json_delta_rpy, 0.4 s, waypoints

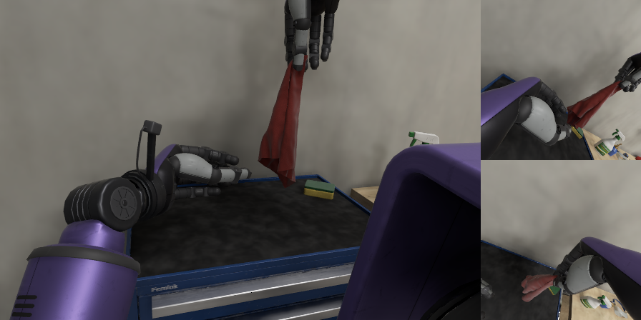R 796 151 420, -13 3 -99, 96 -24 -14, 0, tips 26 73 218, 37 94 221, 7 89 220, -22 88 213, -48 91 191. L 688 339 171, 18 -97 -17, -98 -18 0, 36, tips 26 -50 218, 37 -113 219, 7 -113 219, -22 -114 213, -48 -117 191. Camera 12 541 431, 90 -29 -32, -29 -96 5

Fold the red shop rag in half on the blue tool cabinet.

{"right": {"position": {"x": 0.1, "y": 0.0, "z": 0.1}, "thumb": {"thumb_x": 2.4, "thumb_y": 26.4, "thumb_z": -9.3}, "index": {"index_x": -1.4, "index_y": -18.2, "index_z": -6.4}, "middle": {"middle_x": 0.6, "middle_y": -8.1, "middle_z": -4.1}, "little": {"little_x": -0.4, "little_y": 0.8, "little_z": 0.0}}, "left": {"thumb": {"thumb_x": -0.1, "thumb_y": 0.2, "thumb_z": 0.0}, "middle": {"middle_x": 0.0, "middle_y": 0.3, "middle_z": -0.1}, "little": {"little_x": -0.1, "little_y": 0.0, "little_z": -0.1}}}
